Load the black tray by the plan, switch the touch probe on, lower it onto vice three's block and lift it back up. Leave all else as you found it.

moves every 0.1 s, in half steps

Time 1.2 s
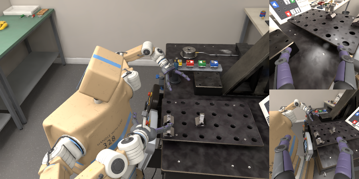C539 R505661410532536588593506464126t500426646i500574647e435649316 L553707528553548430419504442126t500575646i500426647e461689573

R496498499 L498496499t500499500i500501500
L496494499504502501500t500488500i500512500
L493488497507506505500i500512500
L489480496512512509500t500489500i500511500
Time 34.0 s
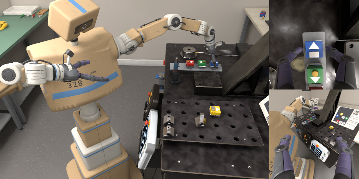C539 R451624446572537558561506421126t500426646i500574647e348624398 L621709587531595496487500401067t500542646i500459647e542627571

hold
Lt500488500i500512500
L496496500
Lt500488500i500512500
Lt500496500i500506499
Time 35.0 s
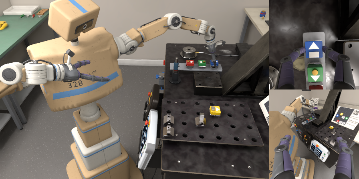C539 R451624446572537558561506421126t500426646i500574647e348624398 L621706587531595496487500401042t500529646i500470646e542626570

L496440500t500483495i500525492
L494440500498494499500t500484496i500524493
L493450495498488499500t500485496i500523493
L490460483500478500500i500522493
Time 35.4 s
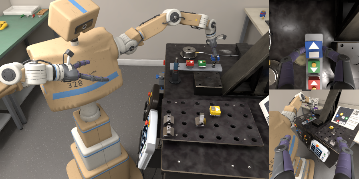C539 R451624446572537558561506421126t500426646i500574647e347624398 L621697586531595497493500400042t500529646i500470647e540620570

L483462467500470500500t500486496i500522494
L477456450500464500500i500521494
L470452434500462500500
L464454421500462500500t500487496i500520494
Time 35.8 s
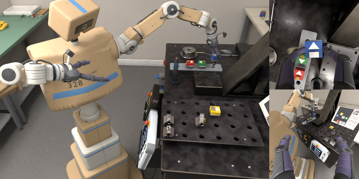C539 R451624446572537558561506421126t500426646i500574647e347624398 L617690577532595505515500401043t500529646i500470647e537608565

L461458414500462500500
L458462406499462502500e489462457
L456466405499462502500
L453472402499460502500
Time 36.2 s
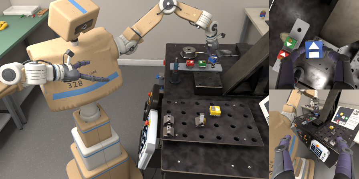C539 R451624446572537559561506421126t500426646i500574647e348624398 L608683557529595514544500410043t500529646i500470647e533599557

L451478401499460502500
L451486401499462502500
L452494404500462500500e515506452
L450502403498462499500t500486496i500521494e525522458
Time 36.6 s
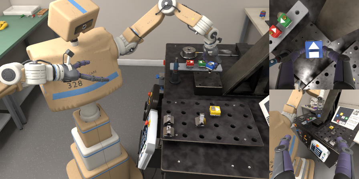C539 R451624446572537558561506421126t500426646i500574647e348624398 L598681536524594522567500426043t500529646i500470647e533596546

L450506409497462501500e524524451
L451512412497460501500
L452516414499460502500
L451522416499462502500
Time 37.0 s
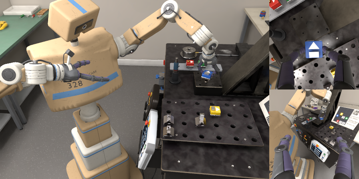C539 R451624446572537558561506421126t500426646i500574647e348624398 L590684520518595527583500444043t500529646i500470647e536599535

L453526419497462501500
L454530426497462501500
L457532429497462501500
L460530437500466500500
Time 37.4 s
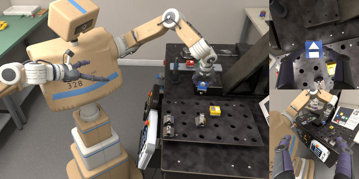C539 R451624446572537558561506421126t500426646i500574647e348624398 L580691504510595530595500469043t500529646i500470647e537604520

L467524448500472500500e507540451
L474518462497478501500e511542466
L480512475497484501500e510534476
L486508486500488500500e504526480
